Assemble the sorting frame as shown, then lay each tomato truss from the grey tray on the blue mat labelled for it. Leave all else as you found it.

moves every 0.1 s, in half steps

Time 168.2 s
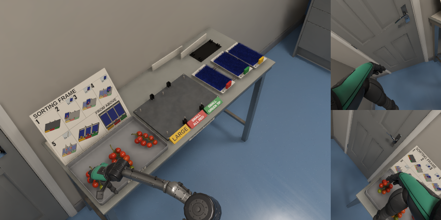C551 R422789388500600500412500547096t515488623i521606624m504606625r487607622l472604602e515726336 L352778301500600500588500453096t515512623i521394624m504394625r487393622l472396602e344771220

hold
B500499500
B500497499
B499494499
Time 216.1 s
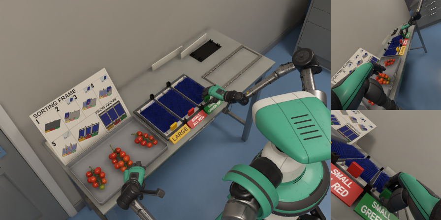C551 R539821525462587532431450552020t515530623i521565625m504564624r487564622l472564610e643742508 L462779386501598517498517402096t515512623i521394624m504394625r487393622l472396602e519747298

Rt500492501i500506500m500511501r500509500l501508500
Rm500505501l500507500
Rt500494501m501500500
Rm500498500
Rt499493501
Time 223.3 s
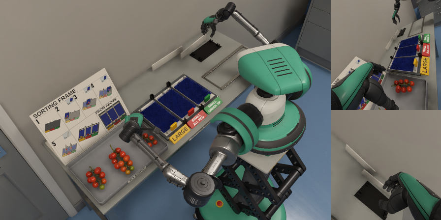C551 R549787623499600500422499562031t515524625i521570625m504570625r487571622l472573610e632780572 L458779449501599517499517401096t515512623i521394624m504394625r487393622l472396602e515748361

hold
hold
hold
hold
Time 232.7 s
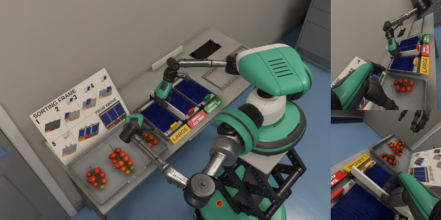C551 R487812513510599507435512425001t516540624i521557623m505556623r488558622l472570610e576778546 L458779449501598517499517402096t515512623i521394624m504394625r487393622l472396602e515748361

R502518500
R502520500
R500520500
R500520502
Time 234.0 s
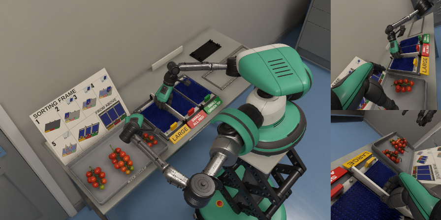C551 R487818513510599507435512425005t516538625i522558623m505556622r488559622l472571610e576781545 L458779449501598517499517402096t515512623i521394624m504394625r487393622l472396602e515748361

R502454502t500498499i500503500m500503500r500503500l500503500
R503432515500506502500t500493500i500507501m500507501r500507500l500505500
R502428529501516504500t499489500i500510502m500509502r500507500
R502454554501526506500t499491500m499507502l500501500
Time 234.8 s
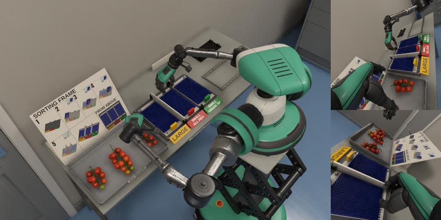C551 R487804533504600505415506448026t515527624i521568625m504567625r488568622l472573610e584776556 L458779449501598517499517402096t515512623i521394624m504394625r487393622l472396602e515748361

R502502580502536511500i500499500
R503504579502536509500
R501504576500536508500
R501504574500534510500
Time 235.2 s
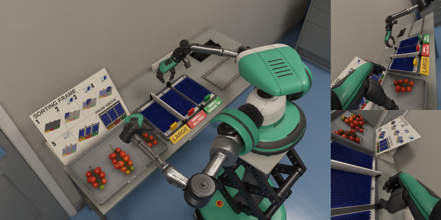C551 R487805552497600505403498477025t515527624i521567625m504566625r488568622l473570610e591778560 L458779449501598517499517402096t515512623i521394624m504394625r487393622l472396602e515748361

R503504575502534511500
R505504577502536509500
R504502579502536509500
R503502579502536511500
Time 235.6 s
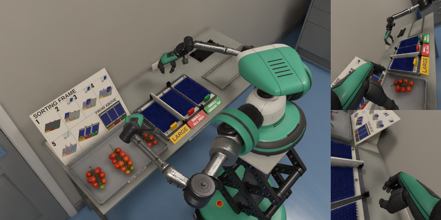C551 R487806569492599507400491504025t515527624i521567625m504566625r488568622l473570610e597779563 L458779449501598517499517402096t515512623i521394624m504394625r487393622l472396602e515748361

R501502578502536511500
R503504579500536508500
R505504577500534508500
R505504577502534509500e507494504
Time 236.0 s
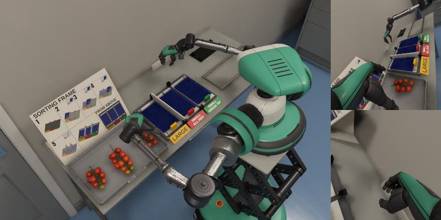C551 R487807587487599509406485530025t515527624i521567625m504566625r488568622l473570610e599780564 L458779449501598517499517402096t515512623i521394624m504394625r487393622l472396602e515748361

R505502577502536511500
R503500577502536511500
R503502575502536509500
R501500574502536509500
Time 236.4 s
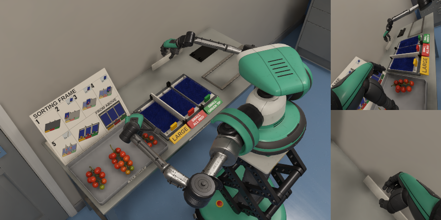C551 R488807604483598514419478554025t515527624i521567625m504566625r488568622l473570610e598778564 L458779449500598517499517402096t515512623i521394624m504394625r487393622l472396602e515748361

R502502572502534509500
R502502556503526507500
R502500535501518504500
R500498516
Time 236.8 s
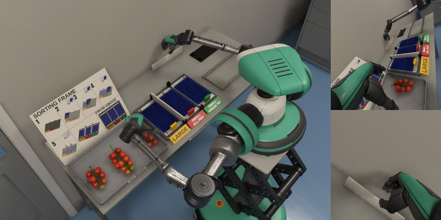C551 R488808615482597517430475567025t515527624i521567625m504566625r488568622l473570610e594777562 L458779449501598517499517402096t515512623i521394624m504394625r487393622l472396602e515748361

R499498504502502502500
hold
hold
R500500500
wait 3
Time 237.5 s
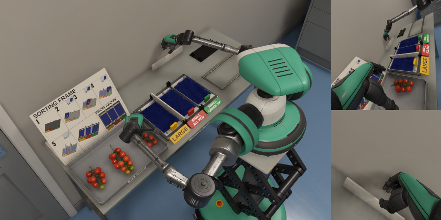C551 R488807615481597518431474567025t515527624i521567625m504566625r488568622l473570610e594777562 L458779449501598517499517402096t515512623i521394624m504394625r487393622l472396602e515748361

R500518500500502500500
R500538502
R500546502
R500542500
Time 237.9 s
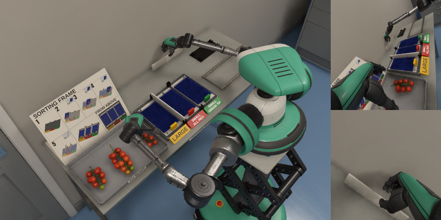C551 R488814615481597518431474568025t515527624i521567625m504566625r488568622l473570610e593780561 L458779449501598517499517402096t515512623i521394624m504394625r487393622l472396602e515748361

R500538498
R500532500
R500516500
hold
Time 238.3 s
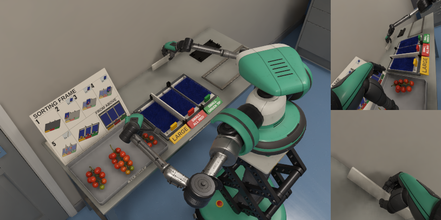C551 R487821615481597518431474568025t515527624i521567625m504566625r488568622l473570610e593782560 L458779449501598517499517402096t515512623i521394624m504394625r487393622l472396602e515748361

hold
hold
Rt500507500i501496500m500496500r499496501
R500500500t500508500i501492498m500495499
Rt500508500m500494499
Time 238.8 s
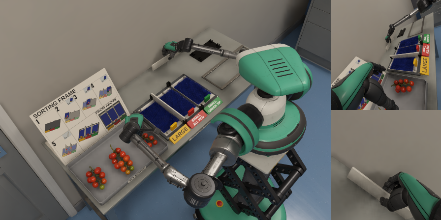C551 R487821615481597518431474568014t515533624i522561624m504562625r487564623l473570610e593782560 L458779449501598517499517402096t515512623i521394624m504394625r487393622l472396602e515748361

Rt501509499i500493498m500494498r500495499
Rt502510498i499493497m500494498r500494499
Rt502509498i499493497m500494498
Rt502512497i499493497m500495498r500497499
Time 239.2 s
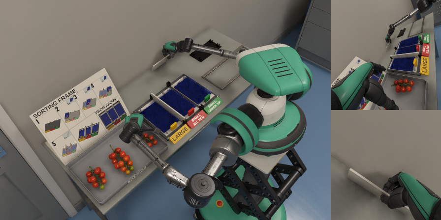C551 R487821615481597518431474568003t516539624i521556622m504556623r487559622l473570610e593782560 L458779449501598517499517402096t515512623i521394624m504394625r487393622l472396602e515748361

Rt501513496i500493497m500495499
Rt501514495m500495498
Rt500514495
Rt500515495m501494497
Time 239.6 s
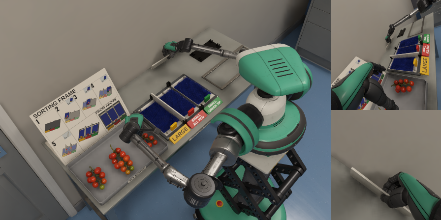C551 R487821615481597518431474568001t516539624i522556622m504555623r487558621l473570610e593782560 L458779449501598517499517402096t515512623i521394624m504394625r487393622l472396602e515748361

hold
R502496500
R502482498
R502464498
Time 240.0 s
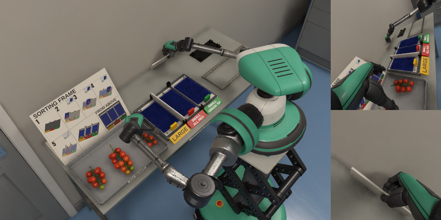C551 R488818615481597518431474568001t516539625i522556622m505555623r487558621l473570610e593782560 L458779449501598517499517402096t515512623i521394624m504394625r487393622l472396602e515748361

R500448500e500474510
R500440500
R500448500
R500464500
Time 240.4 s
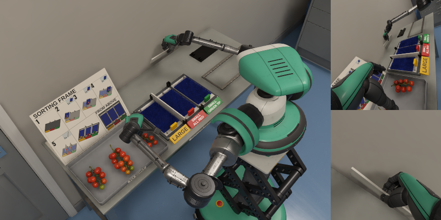C551 R488807615481597518431474568001t516539625i522556622m505555623r487558621l473570610e594777562 L458779449501598517499517402096t515512623i521394624m504394625r487393622l472396602e515747361

R500480500
hold
hold
R506484483
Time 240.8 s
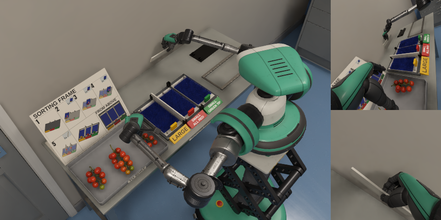C551 R488806615481597518431474568001t516539625i522556622m505555623r487558621l473570610e593776562 L458779449501598517499517402096t515512623i521394624m504394625r487393622l472396602e515747361

R512472464500496498500
R517478451499484496500
R519492445500472492500
R515498442498466489500
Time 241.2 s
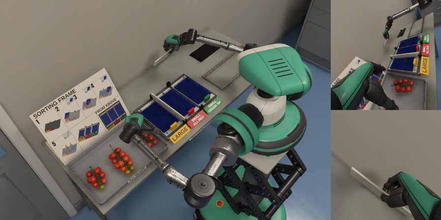C551 R491802604483597516421477557001t516539625i522556622m505555623r487558621l473570610e600778565 L458779449501598517499517402096t515512623i521394624m504394625r487393622l472396602e515747361

R513500442498464489500
R513500442498462491500
R515498442498462491500
R515498442498464489500e519496508
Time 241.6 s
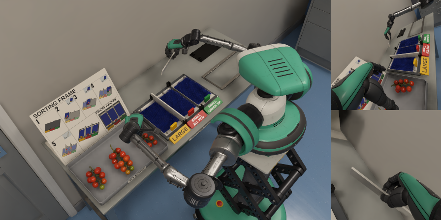C551 R495802591486598511407483534001t516539625i522556622m505555623r487558621l473570610e605779567 L458779449501598517499517402096t515512623i521394624m504394625r487393622l472396602e515747361

R515500442500464490500e517496508
R515502442500464492500e513500505
R515502442498464491500
R515500442498464489500
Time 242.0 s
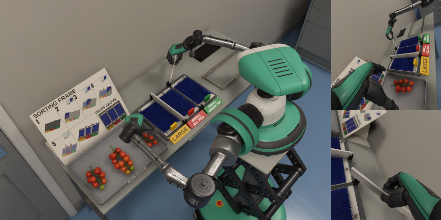C551 R498802579490599508401489508001t516539625i522556622m505555623r487558621l473570610e608779568 L458779449501598517499517402096t515512623i521394624m504394625r487393622l472396602e515748361

R515500442498464489500
R515498442498464489500
R515498442498464489500
R515498442498464491500
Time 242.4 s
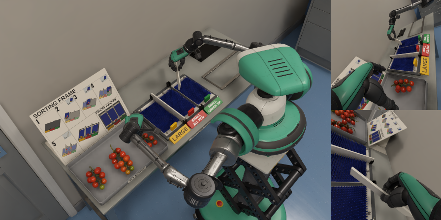C551 R502802566496600506402497481001t516539625i522556622m505555623r487558621l473570610e608779568 L458779449501598517499517402096t515512623i521394624m504394625r487393622l472396602e515748361

R515498442498464491500
R513498442500464490500
R513498442500466490500
R515500444498466491500
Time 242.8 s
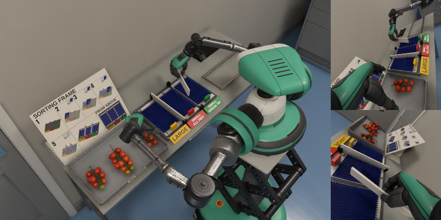C551 R505802553501600506410504456001t516539625i522556622m505555623r487558621l473570610e605779567 L458779449501598517499517402096t515512623i521394624m504394625r487393622l472396602e515748361

R515500444498464491500
R515500442500464490500
R517502442500466490500
R514508448498470491500
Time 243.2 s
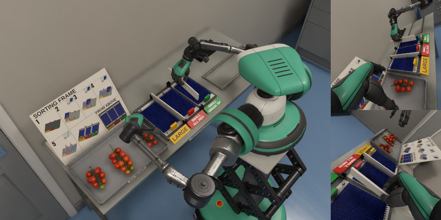C551 R509803541506600507426509434001t516539625i522556622m505555623r487558621l473570610e601779565 L458779449501598517499517402096t515512623i521394624m504394625r487393622l472396602e515748361

R512518458497474493500e487502493
R508528475499484496500
R504532491
R502522498
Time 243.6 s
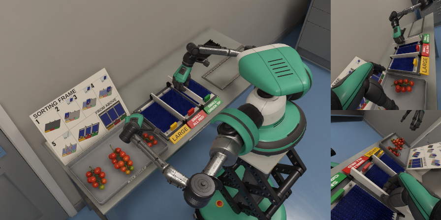C551 R511809536508599507433511427001t516539625i522556622m505555623r487558621l473570610e600781564 L458779449501598517499517402096t515512623i521394624m504394625r487393622l472396602e515747361

hold
hold
hold
R498502500500500502500
R497506497498500502500
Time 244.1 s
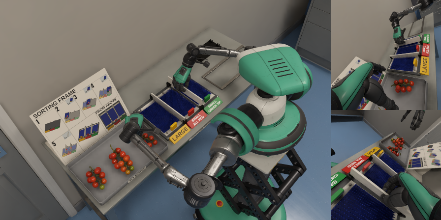C551 R511809536508599507433510427001t516539625i522556622m505555623r487558621l473570610e600781564 L458779449501598517499517402096t515512623i521394624m504394625r487393622l472396602e515747361

R498508498498500502500
R500508498
R500510500
R500510500
